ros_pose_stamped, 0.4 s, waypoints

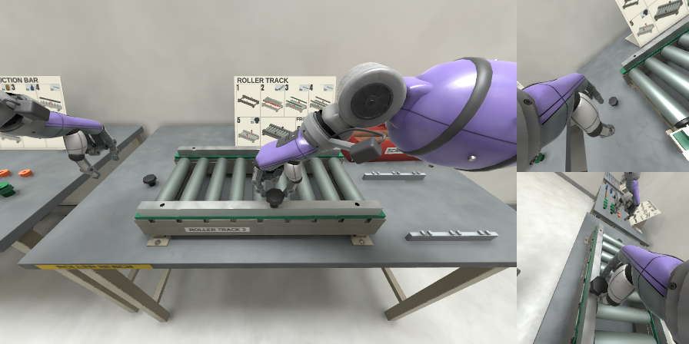R 451 -32 948, 0 0 -100, 26 97 0, 18, tips 5 24 124, 17 68 125, 7 44 70, -10 41 62. L 528 358 966, 0 0 -100, -100 -1 0, 33, tips 15 -13 124, 15 -80 126, 6 -43 74, -10 -40 66. Base. Head 0 39. Camera 203 0 1204, 78 0 -63, 0 -100 0
right_pose: {position: {x: 0.4508, y: -0.0318, z: 0.9478}, orientation: {x: 0.130, y: 0.992, z: 0.002, w: 0.002}}
right_gripper: {position: 0.0177}
right_thumb: {thumb_x: 0.0047, thumb_y: 0.0235, thumb_z: 0.1237}
right_index: {index_x: 0.0167, index_y: 0.0684, index_z: 0.1251}
right_middle: {middle_x: 0.0066, middle_y: 0.0441, middle_z: 0.0698}
right_ring: {ring_x: -0.0103, ring_y: 0.0411, ring_z: 0.0622}
left_pose: {position: {x: 0.5279, y: 0.3580, z: 0.9662}, orientation: {x: 0.710, y: -0.704, z: 0.001, w: 0.002}}
left_gripper: {position: 0.0335}
left_thumb: {thumb_x: 0.0152, thumb_y: -0.0133, thumb_z: 0.1242}
left_index: {index_x: 0.0152, index_y: -0.0802, index_z: 0.1257}
left_middle: {middle_x: 0.0062, middle_y: -0.0434, middle_z: 0.0741}
left_ring: {ring_x: -0.0100, ring_y: -0.0399, ring_z: 0.0656}
base: {forward: 0.0000, left: 0.0000, turn_left: 0.000}
head: {pan: 0.001, tilt: 0.678}

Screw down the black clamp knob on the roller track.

right_pose: {position: {x: 0.4481, y: -0.0324, z: 0.9488}, orientation: {x: 0.132, y: 0.991, z: 0.001, w: 0.001}}
right_gripper: {position: 0.0275}
right_thumb: {thumb_x: 0.0148, thumb_y: 0.0165, thumb_z: 0.1246}
right_index: {index_x: 0.0155, index_y: 0.0755, index_z: 0.1250}
right_middle: {middle_x: 0.0066, middle_y: 0.0441, middle_z: 0.0692}
right_ring: {ring_x: -0.0103, ring_y: 0.0411, ring_z: 0.0614}
left_pose: {position: {x: 0.5271, y: 0.3579, z: 0.9667}, orientation: {x: 0.709, y: -0.705, z: 0.001, w: 0.000}}
left_gripper: {position: 0.0337}
left_thumb: {thumb_x: 0.0155, thumb_y: -0.0128, thumb_z: 0.1242}
left_index: {index_x: 0.0152, index_y: -0.0804, index_z: 0.1257}
left_middle: {middle_x: 0.0058, middle_y: -0.0441, middle_z: 0.0734}
left_ring: {ring_x: -0.0100, ring_y: -0.0399, ring_z: 0.0655}
base: {forward: 0.0002, left: -0.0004, turn_left: 0.000}
